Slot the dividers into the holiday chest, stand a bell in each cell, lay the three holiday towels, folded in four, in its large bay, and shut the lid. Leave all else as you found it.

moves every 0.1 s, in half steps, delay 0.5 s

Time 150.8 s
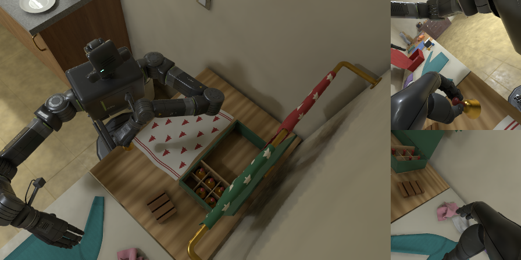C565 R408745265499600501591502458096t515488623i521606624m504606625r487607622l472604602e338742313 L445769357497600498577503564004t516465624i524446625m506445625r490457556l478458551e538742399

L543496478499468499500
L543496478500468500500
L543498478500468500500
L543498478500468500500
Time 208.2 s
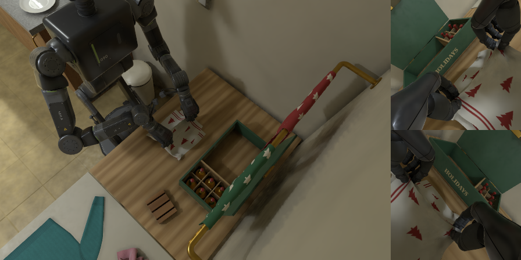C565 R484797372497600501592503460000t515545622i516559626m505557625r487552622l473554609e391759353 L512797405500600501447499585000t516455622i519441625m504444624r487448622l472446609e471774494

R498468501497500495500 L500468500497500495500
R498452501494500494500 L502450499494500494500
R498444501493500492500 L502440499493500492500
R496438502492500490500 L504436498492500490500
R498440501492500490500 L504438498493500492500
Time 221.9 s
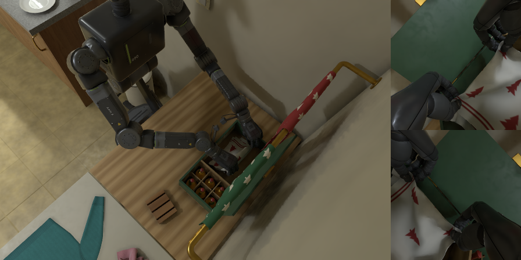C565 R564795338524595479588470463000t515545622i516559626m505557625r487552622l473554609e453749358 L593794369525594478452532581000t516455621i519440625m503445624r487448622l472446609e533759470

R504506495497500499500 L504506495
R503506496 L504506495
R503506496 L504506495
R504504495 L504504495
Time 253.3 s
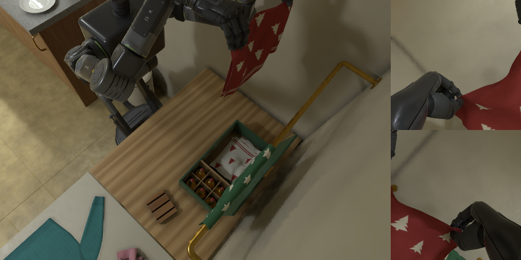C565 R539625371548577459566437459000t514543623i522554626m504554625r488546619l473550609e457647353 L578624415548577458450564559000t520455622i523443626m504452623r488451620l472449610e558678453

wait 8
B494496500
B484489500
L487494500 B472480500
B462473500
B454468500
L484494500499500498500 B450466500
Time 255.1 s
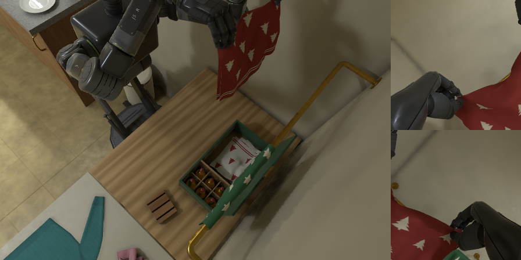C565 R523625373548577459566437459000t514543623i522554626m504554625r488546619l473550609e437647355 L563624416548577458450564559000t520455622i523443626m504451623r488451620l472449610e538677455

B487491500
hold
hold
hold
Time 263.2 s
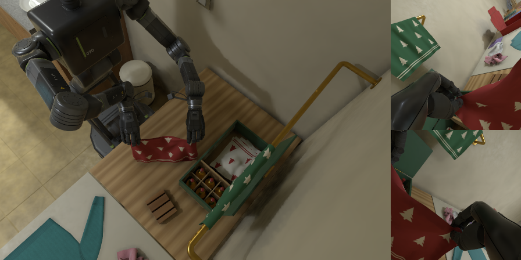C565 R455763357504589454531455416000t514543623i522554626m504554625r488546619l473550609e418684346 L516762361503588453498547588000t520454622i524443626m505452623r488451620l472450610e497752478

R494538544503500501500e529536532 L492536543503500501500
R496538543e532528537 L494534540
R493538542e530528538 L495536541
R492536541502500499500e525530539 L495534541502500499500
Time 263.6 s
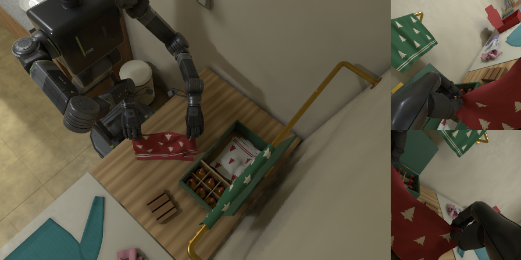C565 R455771366504589455531456416000t514543623i522554626m504554625r488546619l473550609e424694351 L516770369503588454498547588000t520454622i524443626m505452623r488451620l472450610e495754487

R492538541e524532539 L494536540
R492538541504500500500e520532537 L493538538503500501500
R493536538e516532534 L493536538503500501500
R493538538e514536534 L493536538
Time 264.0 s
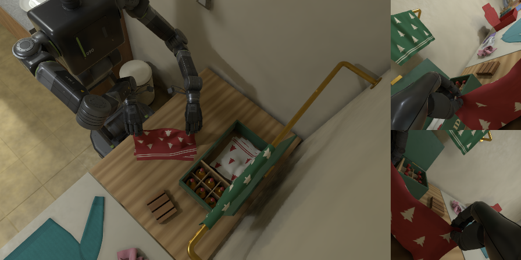C565 R454779375503590456531457415000t514543623i522554626m504554625r488546619l473550609e431701358 L515778378503589455498546589000t520454622i524443626m505452623r488451620l472450610e493757496

R495538537503500501500e509542534 L492538536503500501500
R497538536e507538530 L492540536
R496538534 L494540535503500501500
R496540534502500499500 L494540535
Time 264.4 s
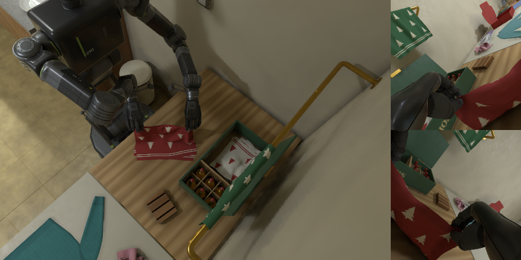C565 R453787383504591458531459414000t514543623i522554626m504554625r488546619l473550609e435708366 L514786387503590456497544590000t520454622i524443626m505452623r488451620l472450610e491757504

R496542534504500500500 L496542534504500498500
R496542534e494546526 L496544534
R495544532504500500500e490550524 L496544534503500501500
R495544532e488550525 L495544532503500501500
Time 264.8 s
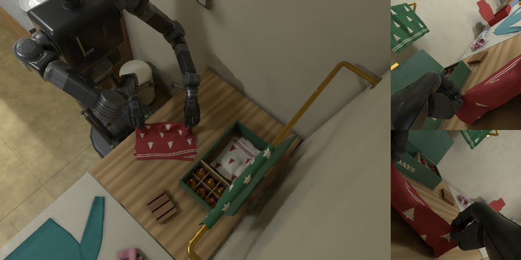C565 R453796391503591459531460414000t514543623i522554626m504554625r488546619l473550609e437716372 L514795394503590457497543590000t520454622i524443626m505452623r488451620l472450610e489757511

R496542530e486548524 L496540530504500500500
R495536528503500501500e484544520 L496534527
R495528521504500500500e487534514 L497526520
R496518514e491522509 L498518513502500499500
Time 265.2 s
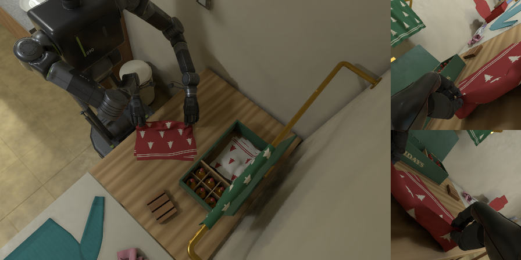C565 R452805398503592461531462413000t514543623i522554626m504554625r488546619l473550609e436726378 L513804402503591459497541591000t520454622i524443626m505452623r488451620l472450610e488757516

Re496510505 L497508506
R498500501
hold
L499498498
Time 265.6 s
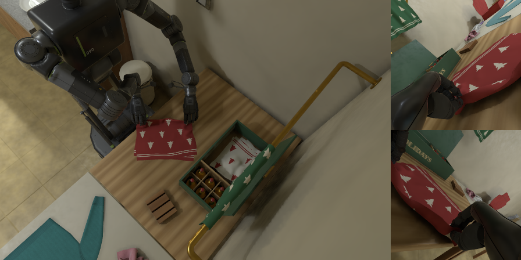C565 R452813404503593462531464412000t514543623i522554626m504554625r488546619l473550609e433734382 L513812407503592461497539592000t520454622i524443626m505452623r488451620l472450610e486757519

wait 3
R498500496 L498500496
hold
hold
R497500499
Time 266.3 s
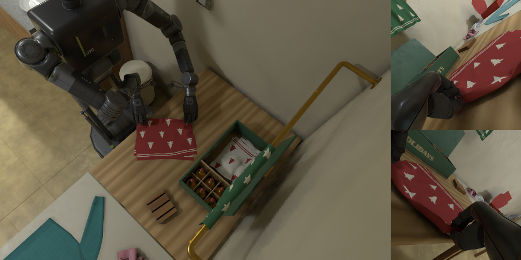C565 R452814405503593463531464412000t514543623i522554626m504554625r488546619l473550609e433736383 L513813408503592461497539592000t520454622i524443626m505452623r488451620l472450610e486757519

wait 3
Rt504526487i497482492m501492496r500501501l500501500 L497498499t500476487i496519492m500502499l500499500
R497496499t503514494i498489496m501496498r500505502l499504500 L497496499t498488494i497512495m500498500r500497501l500496500
R497492499t501494501i498504499m500506500r500512502l499511501 L497492499t496508501i498499499m500488503r499490501l500488501
R499490498t500494502i498502500m500503500r500510501l500508500e507490501 L497488499t496509502i499501499m500491503r499492502l500494500
R500486500t501487502i498508499m500508500r500511501l500509500e511484503 L497484499t496516502i499495499m500486503r500490501l500489500
R499484503t500483501i499513500m500511500r500512500l501509499e512482505 L496484502t498519502i499488500m500487501r500490500l499489499
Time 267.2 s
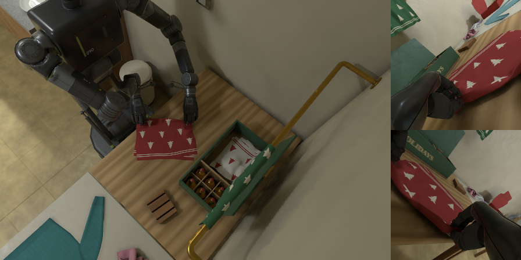C565 R452815405503593463531464412000t515543623i523554626m504554625r488546619l473550609e432736383 L513814408503592461497539592000t519454622i523443626m504452622r488451620l472450609e486757519

R498488501t500488500l500508500e509486504 Lt499512501i500489500m500490500r500490500l501489499
Ri500507500r500507500l500509500e504496503 L497494499t500506500i500494500
L499496498l501497500
hold
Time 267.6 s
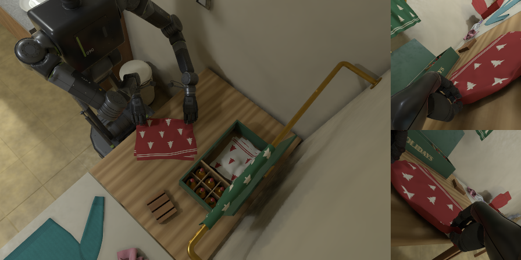C565 R452813405503593463531464412006t515537624i521557626m504558625r488558621l472559609e433734382 L512812408503592461497539592006t515463624i521442625m504441625r487441622l472441610e486757519

hold
R502476495503496501500r500501500 L498478501503498501500i500499500r500499500
R504456486504490500500t500499500i500501500m500502500r500502500l500501500 L496456502505494502500t500501500i500498500m500499500r500498500l500499500
R505444472507484501500e498456446 L493442499508488502500
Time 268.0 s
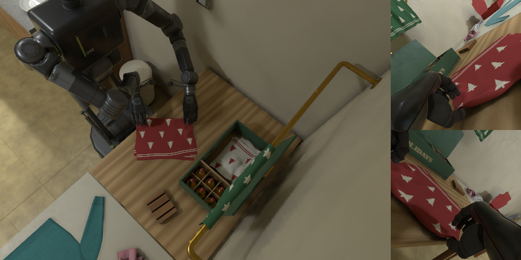C565 R452812405503593463531464412028t515525624i521568625m504568625r488568621l472570609e435732383 L512811408503592461497539592028t515475624i521432625m504431625r487432622l473430609e487756520

R504444461508480502500t500497500i500503500m500503500r500503500l500503500e483460427 L489442497510484501500t500503500i500498500m500497500r500497500l500497500
R506454449508478502500e468466415 L487454493510480501500m500498500r500498500
R508468439506474503500t500497500i500503500m500502500r500503500l500503500e456470410 L485468490510480501500t500503500i500498500m500497500r500498500l500497500
R508478432507470505500t500498500m500502500e445468407 L486478487508478502500i500498500r500498500
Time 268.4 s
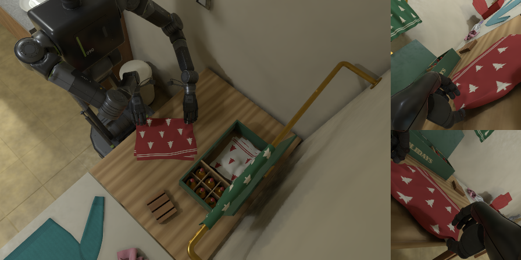C565 R452807404504593465534465413029t515525624i521569625m504569625r488569622l472571609e435729380 L512806409503593463496537593029t515475624i521431625m504431625r487431622l472429609e487755521

R509482433509470504500t500497500i500503500m500503500r500503500l500503500e435468410 L486480487508478502500t500503500i500497500m500498500r500497500l500497500
R508482432508470502500e425468413 L484482488508478502500m500498500
R509484433506470503500t500497500i500503500m500503500r500502500l500503500e426462422 L483484489510478501500t500503500i500497500m500498500r500498500l500498500
R509484433506470503500r500502500e418464429 L483486489510480501500m500497500r500498500l500498500
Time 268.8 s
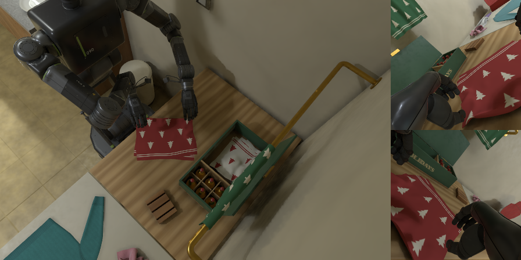C565 R454798394507595471549471418035t515522624i521572625m504572625r488572622l472574609e429721363 L510797408506595470483530594034t515478624i521429625m504428625r487428622l472426609e482759520

R508482432508470502500t500497500i500502500m500502500r500502500l500503500e407466434 L484482488510480501500t500503500i500498500r500498500l500498500
R508482432508472502500i500502500m500502500r500502500e400472441 L484482488508478502500i500498500m500497500r500497500l500497500
R509482433509472504500t500497500i500502500m500502500r500503500l501502500e395478450 L483482489508478502500t501503500i500498500
R509484436506472503500i500502500m500502500l501502500e404480461 L484484491507480501500i500497500m500498500r500498500l500497500
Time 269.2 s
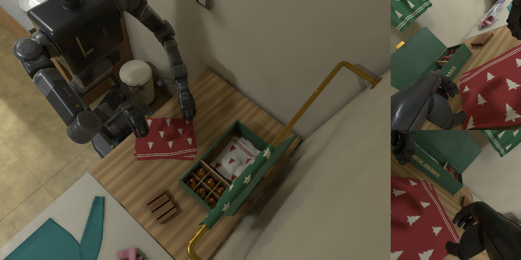C565 R456795380510597478567478429040t515519624i521575625m504575625r488575622l472577609e414714345 L508794406509597477467524591040t515481624i521426625m504426625r487425622l472423609e475766514

R508486443506476503500t500498500i500502500m500502500r500502500e421480472 L488486491507484501500t500502500m500498500r500498500
R507490458505482502500l500501500e448484485 L492490493507488501500
R505492472504488500500 L494492497504492500500t500501500
R502496487
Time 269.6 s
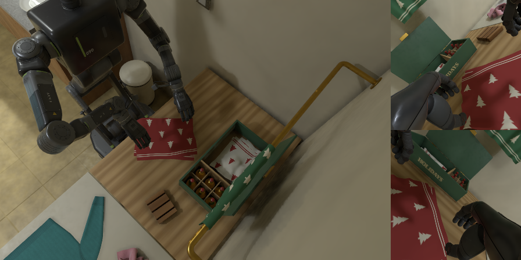C565 R458791365510598486581484443046t515517624i521577625m504577625r488578622l472580609e394708333 L505791404510598485453518586045t515483624i521423625m504423625r487422622l472420609e469770506

R501496497500498500500 L498498501500498500500
R499498503
hold
hold
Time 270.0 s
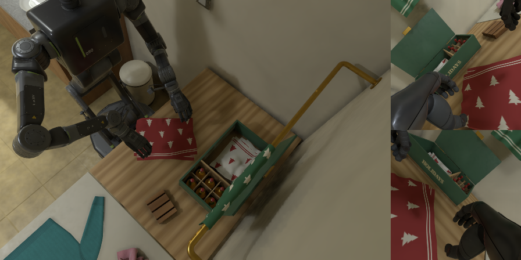C565 R459790356511599491588487455049t514515624i521579625m504579625r488579622l473581609e382704329 L503789403511599490445514582049t515485624i521421625m504421625r487420622l472418609e466772500

hold
hold
R500498504 L500498504
hold
hold
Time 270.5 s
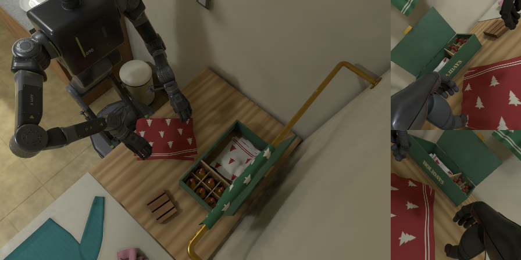C565 R460789355511599491589487456049t514515624i521579625m504579625r488579622l473581609e381704329 L503789403511599490444514582049t515485624i521421625m504421625r487420622l472418609e466772500

hold
Re491512500
R501498502e475534500
Re462552502
Re457558505
Re459556509 L500498500
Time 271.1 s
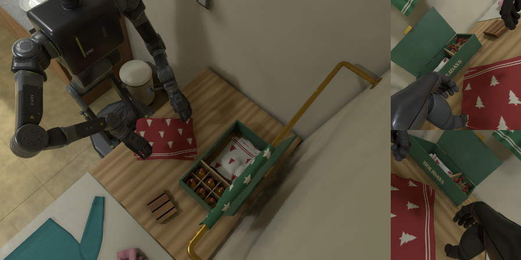C565 R460789356511599491589487456049t514515624i521579625m504579625r488579622l473581609e381704329 L503789403511599490444514582049t515485624i521421625m504421625r487420622l472418609e466772500

Re464556513
Re466552514
Re468554517
Re470554521
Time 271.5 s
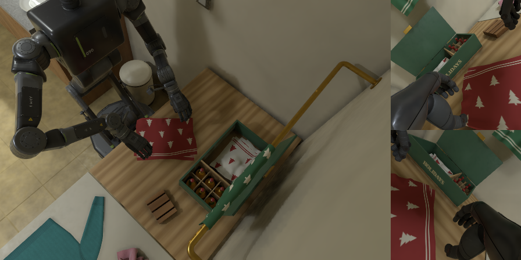C565 R460789356510599491589487456049t514515624i521579625m504579625r488579622l473581609e375713330 L503789403511599490444514582049t515485624i521421625m504421625r487420622l472418609e466772500

Re472554524
Re473554526
Re475554529
Re479554532
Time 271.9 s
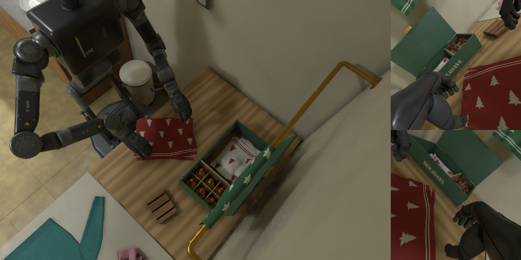C565 R460789356510599491589487456049t514515624i521579625m504579625r488579622l473581609e368724333 L503789403511599490444514582049t515485624i521421625m504421625r487420622l472418609e466772500

Re481554536
Re482552537
R500498500
hold
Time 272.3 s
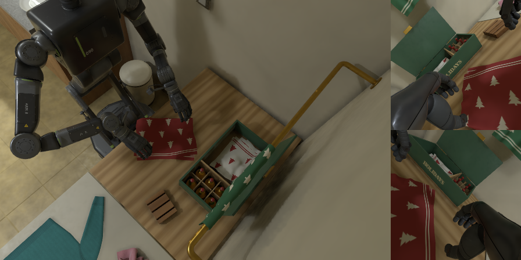C565 R460789356510599492589487456049t514515624i521579625m504579625r488579622l473582609e362735338 L503789403511599490444514582049t515485624i521421625m504421625r487420622l472418609e466772500

hold
hold
R508500498501494502500t501499500r500501500 L493500504501494502500t500501500
R517500493501486502500i500501500m500501500l500501500 L488500507502486504500i500499500m500499500r500499500l500499500
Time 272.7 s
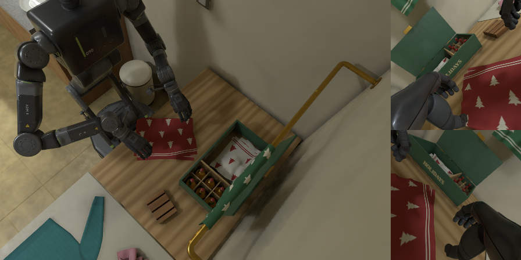C565 R460789356510599492589487456049t514515624i521579625m504579625r488579622l473582609e359744345 L503789403511599490444514582049t515485624i521421625m504421625r487420622l472418609e466772500

R527502487502478504500 L479502507502480504500
R530502484502474504500t500499500r500501500l500501500 L474502507502478504500t500501500r500499500
R534502484502472504500i500501500 L473502508502476504500i500499500e476506490
R533502485502472504500t500499500m500501500r500501500l500501500 L473502510503474505500t500501500m500499500r500499500l500499500e494502494
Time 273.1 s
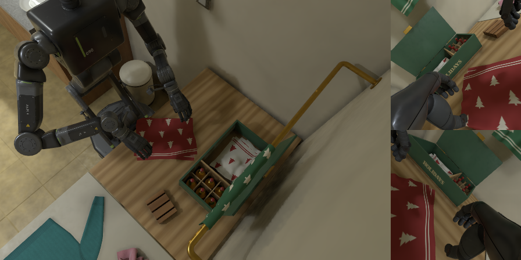C565 R460789355510599492589487457050t515515624i521579625m504579625r488580622l473582609e360744344 L502789403511599491443514581050t515485624i521421625m504421625r487420622l472418609e465772500

R533504485503474505500t500499500 L473502510503474505500i500499500e503500496
R533504485501474506500t500499500i500501500r500501500l500501500 L473502510502474504500t500501500i500499500r500499500e503500494
R534502486502472504500t500499500 L473502510502474504500e504500491
R532502487502472504500t500499500m500501500l500501500 L473502510503474505500t500501500i500499500m500499500r500499500l501499500e506498490
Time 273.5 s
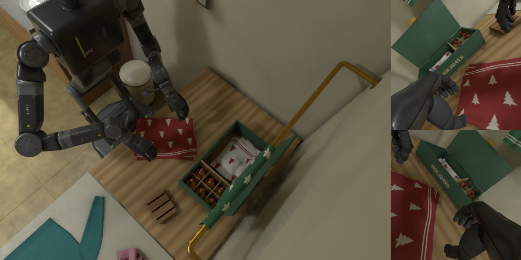C565 R466790352509599495596490474051t515514624i521580625m504580625r488581622l473583609e364740341 L497790405509599494430511571051t515486624i521420625m504420625r487419622l472418609e459774497

R529502486502476504500 L475502509503476505500e508498489
R528500489502478504500 L480502509502480504500e510498490
R520500491501482502500 L485502506502486504500e504500491
R515498494500488500500 L489500506501490502500
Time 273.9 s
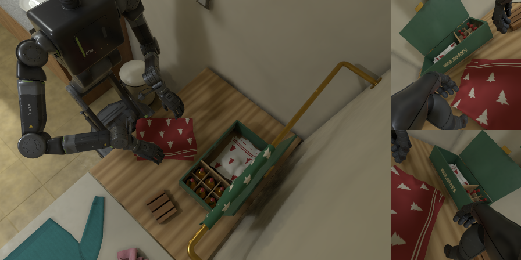C565 R473792348506600498600494493053t515513624i521581625m504581625r488582622l472584609e370735338 L492791407507600497418508557053t515487624i521419625m504419625r487419622l472417609e459774496

hold
R503498501 L496498502
hold
hold
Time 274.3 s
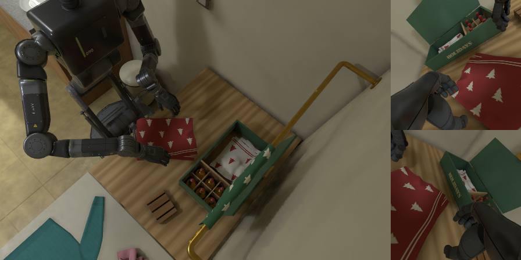C565 R479792345504600500600496509054t515512624i521581625m504582625r488582622l472584609e377732337 L488791409505600499410505544054t515488624i521419625m504418625r487418622l473416609e461774495

hold
R502508512501496502500 L498508501501496502500
R504518525499490503500 L496520497501492502500
R508528539499486503500 L494530494501490502500
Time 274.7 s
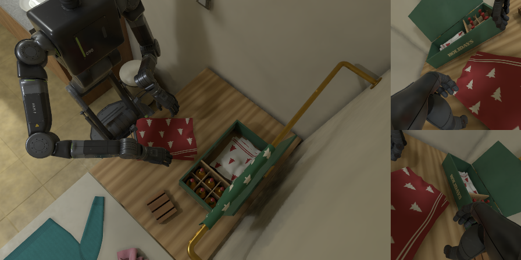C565 R480792345503600500599497511054t515512624i521581625m504582625r488582622l472584609e378732337 L487791409504600499409504542054t515488624i521419625m504418625r487418622l473416609e460774494

R511532546499484503500 L493536492499488503500
R512536548500484504500 L493538492499486503500
R512538548500484504500 L494540489499486503500
R510540540499486503500 L495540491499490503500
R508540536499486503500 L494542494499490503500
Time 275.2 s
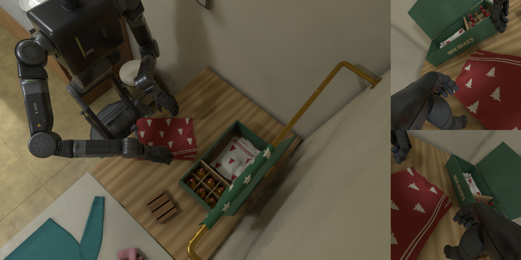C565 R481796349502600500598498517054t515512624i521581625m504582625r488582622l472584609e381733338 L486795408503600500407503538054t515488624i521419625m504418625r487418622l473416609e457774493

R505540529499490503500 L495540496499492503500
R503540521500494500500 L495538496e499500498
R500534512 L499532498500498500500e510498501
R500524504 L500522500e514498504
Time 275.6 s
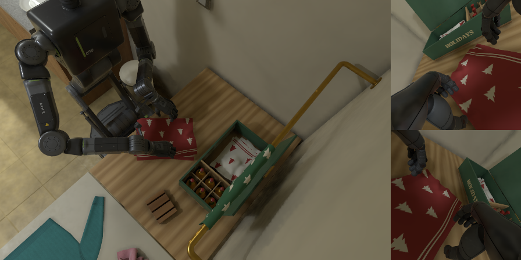C565 R484804358499600500596501528054t515512624i521581625m504582625r488582622l472584609e387737342 L485804406501600500404501529054t515488624i521419625m504418625r487418622l473416609e453775491

L501512502e511498503
hold
R498498501
hold
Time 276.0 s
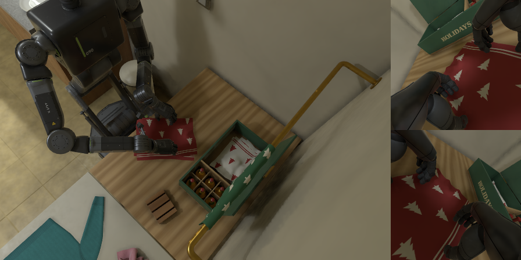C565 R485813363498600500594502533054t515512624i521581625m504582625r488582622l472584609e390741346 L484812405500600500403500525054t515488624i521419625m504418625r487418622l473416609e452775490

hold
R501500502 L498500501
R501504502 L498502501
R501506502 L498506501
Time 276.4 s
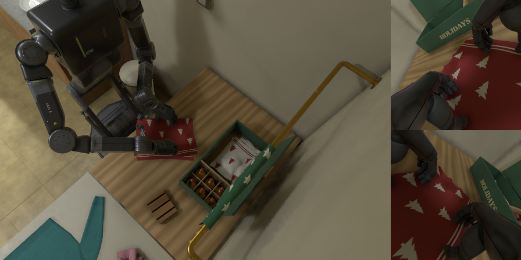C565 R485814363498600500594501533054t515512624i521581625m504582625r488582622l472584609e390741346 L484814405500600500403500525054t515488624i521419625m504418625r487418622l473416609e454775491

R498506501 L501506502
R498504501 L499506503
R498506501 L499506503
R500506500 L498506501
R500506500 L498508501
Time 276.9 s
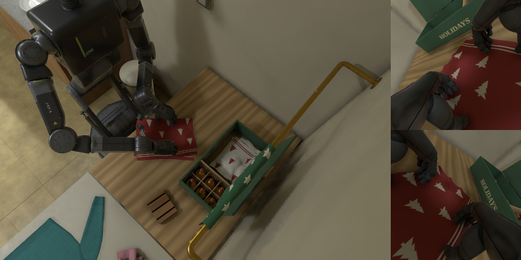C565 R485815363498600500594501533054t515512624i521581625m504582625r488582622l472584609e390742347 L484815405500600500403500525054t515488624i521419625m504418625r487418622l473416609e454775491

R500508500i500501500
hold
R498508501
hold
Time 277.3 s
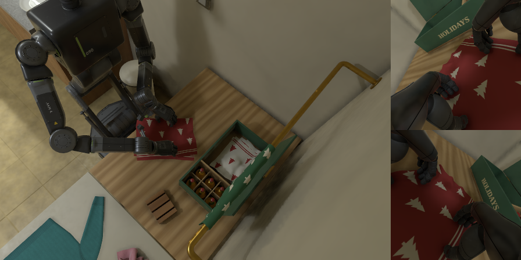C565 R485817363499600500594501533054t515512624i521581625m504582625r488582622l472584609e391742347 L484816405500600500403500525054t515488624i521419625m504418625r487418622l473416609e453775491

R498506501t500502500i500499500r500496500l500495500 Lt501498500i500501500r500504500l500505500
Rt501515499i500493500m500497500r500494500l500494500 Lt501486499i500507500m500504500r500506500l500506500
Rt502528495i500486498m500493499 Lt502473495i499514498m500507499
Rt503536491i500481497m500490498l500497500 Lt503465491i499518497m500510498l500503500
Rt503529490i499482496m500489498r500495500l500494500 Lt503472491i499518496m500511498r500505500l500505500
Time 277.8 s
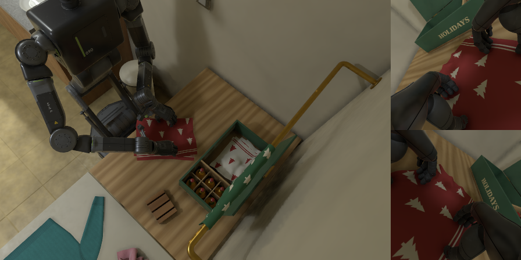C565 R485817363499600500594501533055t515512624i521581625m504581625r488582622l472584609e391743347 L484816405501600500403500525055t514488624i521418625m504418625r487418622l473416609e453775491

R497506499t501511497i499489498m500492499r500492500l500492500 Lt501490497i500511498r500508500l500507500
Rt499495504i500496501m500495501r500490500l500491500 L499504503t499505504i500504501m500505501r500509500l500509500
R496504497t498489506i500499502r500492500l500493500 L499506503t498510505i500501501r500507500l500507500
R496506497t498489505i500500501r500494500l500494500 Lt499510505r500505500l500506500
Rt499492503m500498501r500495500l500495500 L497508504t499507503i500499501m500501501r500505500l500505500
